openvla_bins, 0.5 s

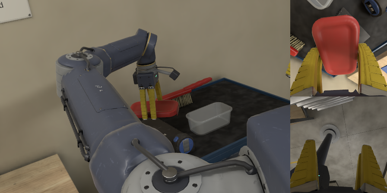R 396 -48 696, 14 91 39, 98 -19 9, 110. L 29 49 1102, 15 90 41, -21 43 -88, 94. Camera 1541, -14 -91 -39

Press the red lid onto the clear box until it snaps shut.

128 128 128 128 128 128 255 201 115 126 126 64 95 171
